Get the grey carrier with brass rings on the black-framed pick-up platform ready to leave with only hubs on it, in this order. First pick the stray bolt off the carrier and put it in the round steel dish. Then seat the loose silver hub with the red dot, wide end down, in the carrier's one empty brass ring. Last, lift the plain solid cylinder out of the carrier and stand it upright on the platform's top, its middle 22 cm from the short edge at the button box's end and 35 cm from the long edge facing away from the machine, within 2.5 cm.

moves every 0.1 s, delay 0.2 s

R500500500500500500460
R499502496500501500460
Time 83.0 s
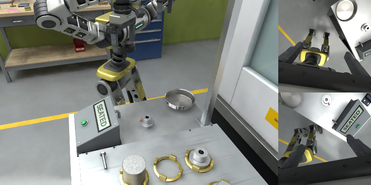C535 R487586449500600500452500412110e418555448 L531573506500600500452500412110e564546564

R498506489499503499460
R496512477498506498464
R494519465497509497500e491522492
R493523456496510497500e489515500
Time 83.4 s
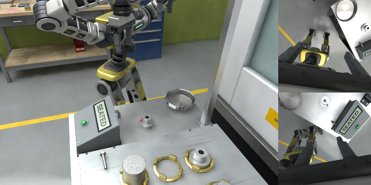C535 R486589444502600498448499415036e417559446 L531573506500600500452500412110e564546564

R493525451495511497500e490512502
R494525450495512497500e493513499
R494525450495512497500e496511498
R494524450495511497500e497508498
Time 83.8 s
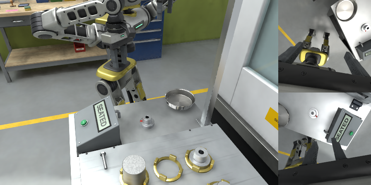C535 R483599424506600492434498425036e413566445 L531573506500600500452500412110e564546564

R493522451495511497500
R491522450495512496500
R490523449495512496500
R489524450495512497500
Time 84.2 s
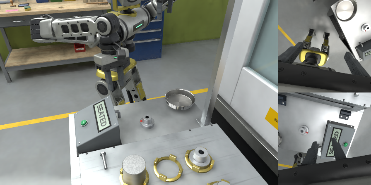C535 R480610402509598485422497437036e413569444 L531573506500600500452500412110e564546564

R490525451495512497500
R491525451494511497500
R492524451494511497500
R493523451495512496500
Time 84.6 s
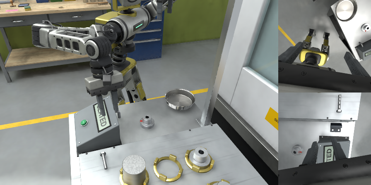C535 R476619383510597478413498450036e414572441 L531573506500600500452500412110e564546564

R494524452495512496500
R496521460496509498500
R497514472497506499500
R498507484498504499500
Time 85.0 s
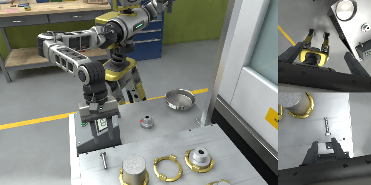C535 R473630363510595470406499466036e420579435 L531573506500600500452500412110e564546564

R499502493
hold
hold
R500500500
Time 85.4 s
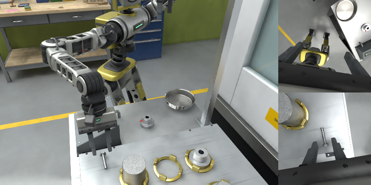C535 R473633357510594468405500470036e423584431 L531573506500600500452500412110e564546564

R501503498
R503507496499500500500
R504510494
R503512494
R502511495
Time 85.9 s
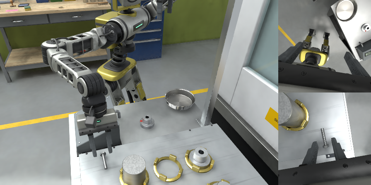C535 R473635356510594467405499470036e424586430 L531573506500600500452500412110e564546564

R502510497
hold
hold
hold
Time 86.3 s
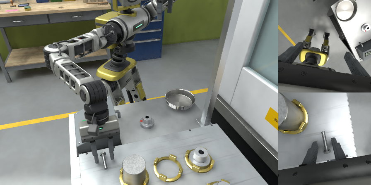C535 R474639354510594467405499470036e426588429 L531573506500600500452500412110e564546564

R500500500500500499464
hold
R500500500500500500500
hold
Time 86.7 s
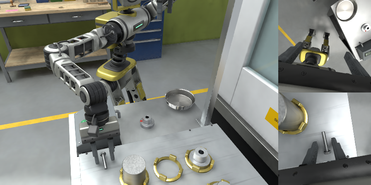C535 R474639354511594467405500470022e425588430 L531573506500600500452500412110e564546564

hold
hold
R500496500
R500490499
R499481499
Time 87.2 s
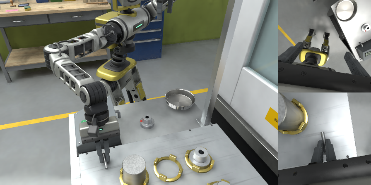C535 R474639354510594467405500470008e425588430 L531573506500600500452500412110e564546564

R498471500
R498469501
R500476501
R500487500
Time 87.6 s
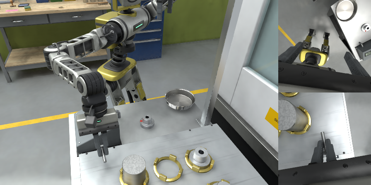C535 R474629354511594467405500470008e426588429 L531573506500600500452500412110e564546564

hold
R500499500
hold
hold
R506502507
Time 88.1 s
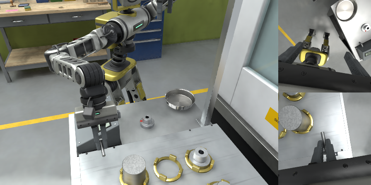C535 R474624354510594467405500470008e427590429 L531573506500600500452500412110e564546564

R512504515
R519506526
R525509535
R528510540
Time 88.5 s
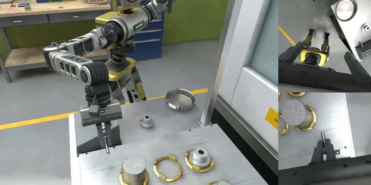C535 R479626360510594467405500470008e425586430 L531573506500600500452500412110e564546564

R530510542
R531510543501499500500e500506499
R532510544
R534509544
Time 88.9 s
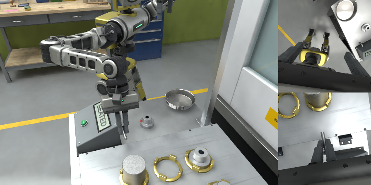C535 R492631378510594467405500470008e423584431 L531573506500600500452500412110e564546564

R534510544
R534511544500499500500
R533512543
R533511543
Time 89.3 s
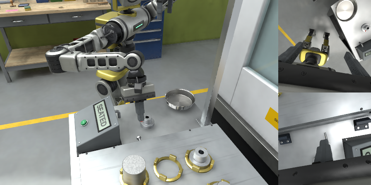C535 R507635398510594467405500469000e430595427 L531573506500600500452500412110e564546564

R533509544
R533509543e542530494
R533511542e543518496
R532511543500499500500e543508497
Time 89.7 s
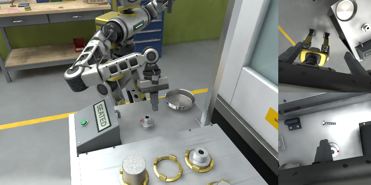C535 R521639417511594467405500469000e448611423 L531573506500600500452500412110e564546564

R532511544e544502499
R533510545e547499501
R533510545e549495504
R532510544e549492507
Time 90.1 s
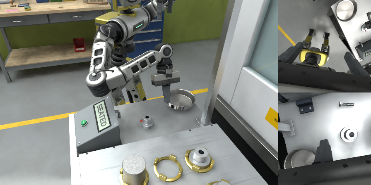C535 R535644437511594466405500468000e468612423 L531573506500600500452500412110e564546564

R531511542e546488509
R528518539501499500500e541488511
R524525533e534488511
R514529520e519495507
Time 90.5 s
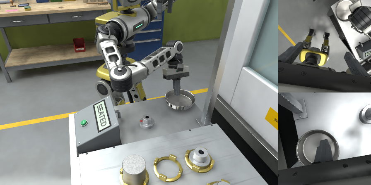C535 R549650455511594467405499468000e488608427 L531573506500600500452500412110e564546564

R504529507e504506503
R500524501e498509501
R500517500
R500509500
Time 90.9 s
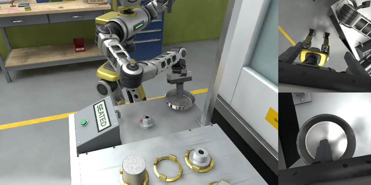C535 R552662460511594467405499467000e494609429 L531573506500600500452500412110e564546564

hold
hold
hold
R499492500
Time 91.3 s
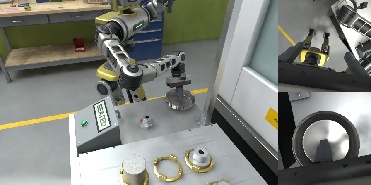C535 R552664460511594467405500467000e493610429 L531573506500600500452500412110e564546564

R498485499500502499500
R495482494502507497500
R492484488505513495500
R490485485506516494500
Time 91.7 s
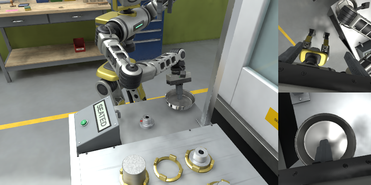C535 R551659459511594468404502472000e492608428 L531573506500600500452500412110e564546564

R490487485506517494500
R492489487506517494500
R492492488506516494526
R492494486505516494500
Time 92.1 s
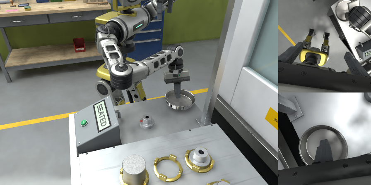C535 R547653453513596474401513497000e482606424 L531573506500600500452500412110e564546564

R491495484505517494500
R489497482506517494500
R488499480506516494500
R488500478506516494500
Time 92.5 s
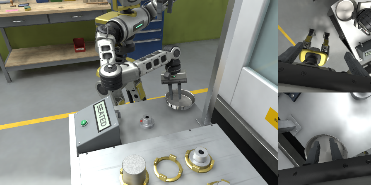C535 R543651446516596478405521524026e472605422 L531573506500600500452500412110e564546564

R488501477506517494500
R486502475505517494500
R483504474505516494500
R484505475506516494500
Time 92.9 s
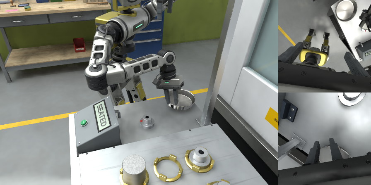C535 R537651436520596482417526549026e459604421 L531573506500600500452500412110e564546564

R487506476506517494500
R488506477506517494500
R487506478506516494500
R488506478505516494500
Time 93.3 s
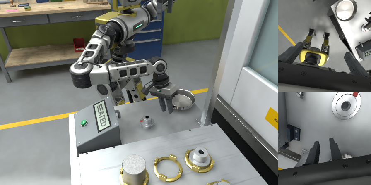C535 R531654425525596486435528571026e446602422 L531573506500600500452500412110e564546564

R489505478505517493500
R488506479506517493500
R487506479506516494500
R487506480506516494500
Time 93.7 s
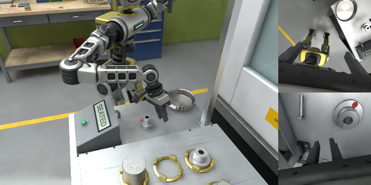C535 R526656415531594487458526587026e437599424 L531573506500600500452500412110e564546564

R488504479505517494500
R488503479505517494500
R488504478506516494500
R488505478506516494500
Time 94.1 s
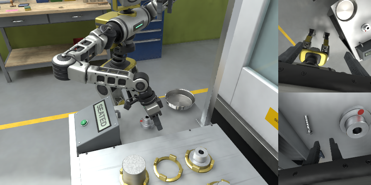C535 R521658406536592486484521596026e431596427 L531573506500600500452500412110e564546564

R489505479505515494500
R492503485504512496500
R494502491502508498500
R497501496501504499500
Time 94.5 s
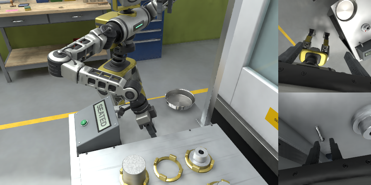C535 R516660398540590485506513599026e427594428 L531573506500600500452500412110e564546564

hold
hold
R502503499
R504507498
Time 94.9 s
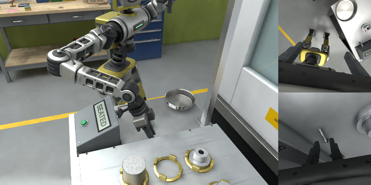C535 R515660396541590485510512599026e427594429 L531573506500600500452500412110e564546564

R505512498
R506513497
R506511497
R505509499
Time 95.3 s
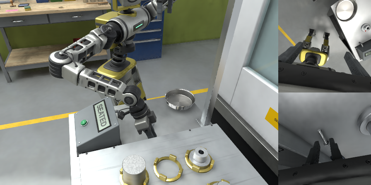C535 R517665395540590485510512599026e429596427 L531573506500600500452500412110e564546564

R502505499
hold
R500500500
R500500500500500500474
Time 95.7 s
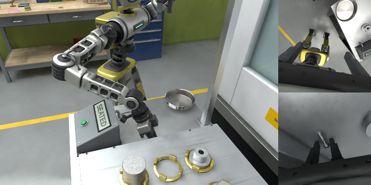C535 R518667395540590485510512599026e431597427 L531573506500600500452500412110e564546564

hold
hold
hold
R500499500
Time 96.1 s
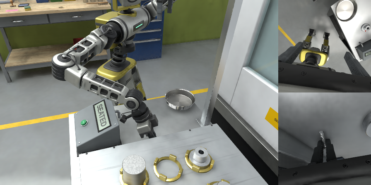C535 R518667395540590485510512599008e431597427 L531573506500600500452500412110e564546564

R500494500
R500486501
R499474502
R499466502
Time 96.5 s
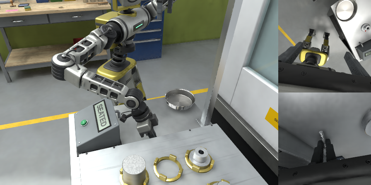C535 R518665395540590485510512599008e431597427 L531573506500600500452500412110e564546564

R500471501
R500482499
R500492499
R500497499
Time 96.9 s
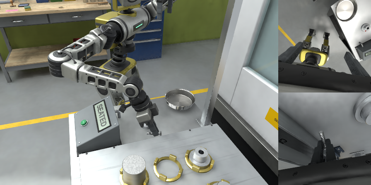C535 R518652395540590485510512599008e428594428 L531573506500600500452500412110e564546564

hold
hold
R503500506500497500500
R507500513500493500500
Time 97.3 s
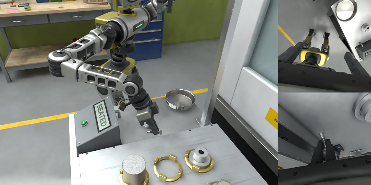C535 R518652395540590485510512599008e428594428 L531573506500600500452500412110e564546564

R513499524501489501500
R518499534502485501500
R521497540502482501500
R521496541502482501500
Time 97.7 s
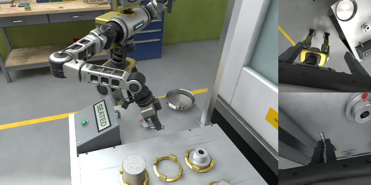C535 R523651405542591492494511599008e431595427 L531573506500600500452500412110e564546564

R521498541502482501500
R521500540502481501500e521506492
R521499539502481501500e523506493
R521498539502482500500
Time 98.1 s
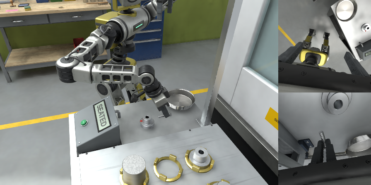C535 R533651423540591507466508594008e438599424 L531573506500600500452500412110e564546564

R520499541502482501500
R521499542502483501500
R525498545502483501500
R527499546502483501500
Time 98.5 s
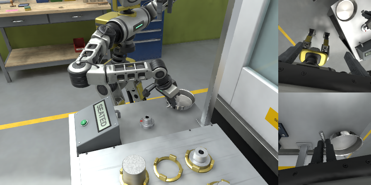C535 R541650439536592518444506583008e447602422 L531573506500600500452500412110e564546564

R522503540502483501500
R515507532502482500500
R509511521502482500500
R504516512502483501500
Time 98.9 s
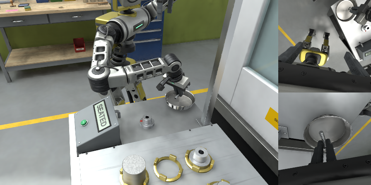C535 R551651457528591529425502566008e464607421 L531573506500600500452500412110e564546564

R501520506501487501500
R499522502501491500500
R500519500
R500514500500499500500
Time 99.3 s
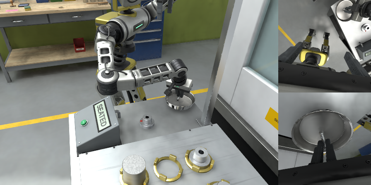C535 R552659462519591537411500546008e472612423 L531573506500600500452500412110e564546564

R501507499
hold
hold
hold
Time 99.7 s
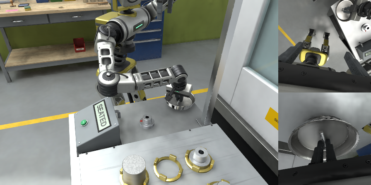C535 R553663462519591537411500545008e472613423 L531573506500600500452500412110e564546564

R499500500500500500522
hold
hold
hold
R500496500
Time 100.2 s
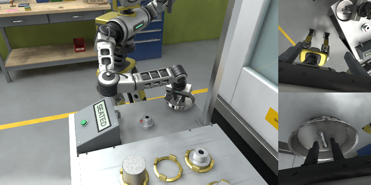C535 R552663462519591537411500545030e472613423 L531573506500600500452500412110e564546564

R500489500
R496482497497499501500
R491477492491496503500
R487478487486494504500
R485483485485494504500
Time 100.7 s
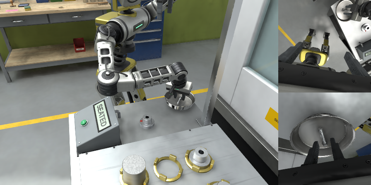C535 R551658461517592534410501543030e472610423 L531573506500600500452500412110e564546564

R482487483484494504540
R479489482484494505500
R477492481484493505500
R474496479484493505500
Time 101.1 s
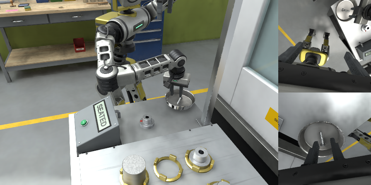C535 R544650454509599513406504534050e471604422 L531573506500600500452500412110e564546564

R469499475485494505500
R464502472485494505500
R463504471484493505500
R467505474484493505500
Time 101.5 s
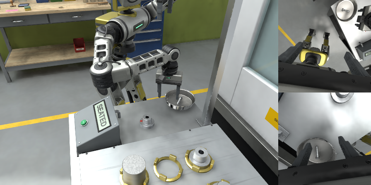C535 R531649444502599490403504524070e462601421 L531573506500600500452500412110e564546564

R471504477485494505500
R473503477485494504500
R477502480487495504500
R484501486491497503500
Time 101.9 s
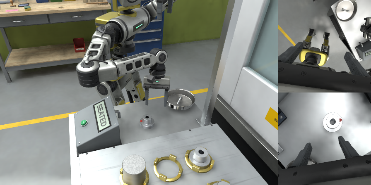C535 R517651433498594467401502513070e451600421 L531573506500600500452500412110e564546564

R491500492495498502500
hold
R499500500500500500500
hold
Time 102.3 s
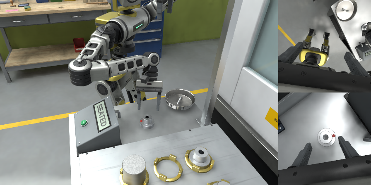C535 R511651427496589455400500508070e447600422 L531573506500600500452500412110e564546564

hold
R500507498
R499514495
R499518493
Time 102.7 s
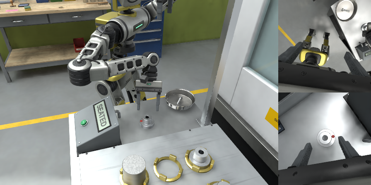C535 R511652427496590456400500508070e447600422 L531573506500600500452500412110e564546564

R499520493
R500518494e499499500
R499513495e499498500
R500506497
